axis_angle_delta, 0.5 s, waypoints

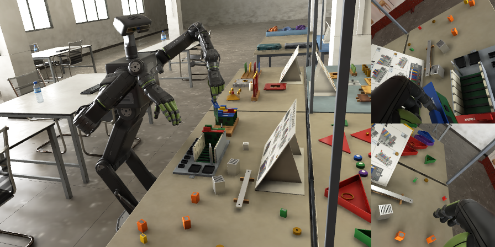R 381 -452 338, 0 0 -100, 94 -34 0, 96, tips 15 -12 123, 21 106 124, 4 106 125, -13 107 122, -28 104 102. L 453 4 276, -3 6 -100, -41 91 6, 20, tips 16 -22 124, 15 -70 125, 6 -44 63, -10 -42 56, -22 -42 51. Base. Camera 855 -1504 756, -33 87 -36, 94 32 -10

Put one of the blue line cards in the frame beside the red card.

right position: 0.0 -0.1 0.0; thumb: 0.0 0.0 0.0; middle: 0.0 0.0 0.0
left position: -0.8 -3.9 1.2; rotation: 0.00 0.02 1.00 33.0; gripper: 0.5; thumb: 0.1 -1.2 -0.2; index: 0.1 1.2 -0.3; middle: 0.0 0.0 0.0; ring: 0.0 0.0 0.1; little: 0.0 0.0 0.0
base: 0.0 0.0 0.0
